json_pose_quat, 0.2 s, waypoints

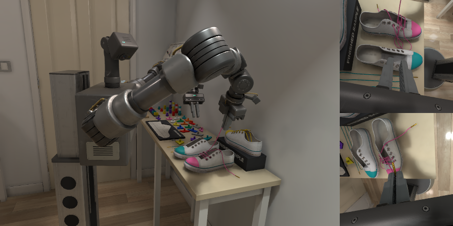R 513 -97 249, -4 38 -93, 27 -89 -37, 2. L 448 200 214, 8 -58 -81, -99 -14 0, 12. Base. Camera 228 -906 507, 7 97 -25, 100 -6 4
{"right": {"position": [0.513, -0.097, 0.249], "rotation": [0.192, -0.972, -0.138, -0.007], "gripper": 0.002}, "left": {"position": [0.448, 0.200, 0.214], "rotation": [0.202, 0.719, -0.623, 0.232], "gripper": 0.012}, "base": [0.000, 0.000, 0.000]}

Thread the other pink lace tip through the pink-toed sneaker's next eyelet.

{"right": {"position": [0.498, -0.124, 0.293], "rotation": [0.265, -0.908, -0.323, -0.036], "gripper": 0.000}, "left": {"rotation": [0.202, 0.719, -0.623, 0.231]}}
